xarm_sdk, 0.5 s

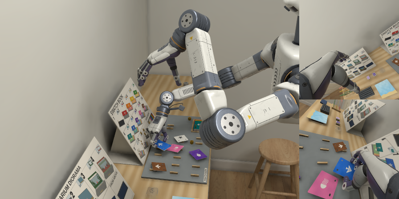R 590 -159 52, -13 9 -99, 47 88 2, 33, tips 16 14 111, 16 79 110, 6 45 63, -10 42 56, -22 42 51. L 519 248 548, 0 0 -100, -100 0 0, 96, tips 15 12 123, 21 -106 124, 4 -106 125, -13 -107 122, -28 -104 102. Base. Camera 329 1364 1015, 18 -89 -42, -98 -19 -2
right.set_servo_cartesian([589.8, -159.1, 52.1, 178.8, -9.2, 152.0])
right.set_gripper_position(291)
right.move_thumb(15.8, 14.2, 110.7)
right.move_index(16.1, 78.9, 110.4)
right.move_middle(6.2, 45.2, 62.9)
right.move_ring(-9.8, 42.5, 56.0)
right.move_little(-22.0, 41.9, 51.2)
left.set_servo_cartesian([518.8, 247.5, 548.4, -180.0, 0.0, -89.9])
left.set_gripper_position(850)
left.move_thumb(15.0, 12.0, 123.1)
left.move_index(21.1, -105.6, 124.2)
left.move_middle(4.0, -106.2, 125.3)
left.move_ring(-12.6, -106.9, 121.5)
left.move_little(-28.2, -104.4, 102.2)
base.move(0.0, 0.0, 0.0)

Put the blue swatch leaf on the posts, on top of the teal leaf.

right.set_servo_cartesian([553.1, -218.8, 72.0, 179.1, -8.7, 138.3])
right.set_gripper_position(155)
right.move_thumb(15.8, 21.2, 109.6)
right.move_index(16.8, 72.9, 108.8)
right.move_middle(6.2, 45.2, 62.8)
right.move_ring(-9.9, 42.7, 55.7)
right.move_little(-21.7, 41.9, 51.2)
left.set_servo_cartesian([518.7, 247.5, 548.5, -180.0, 0.0, -89.9])
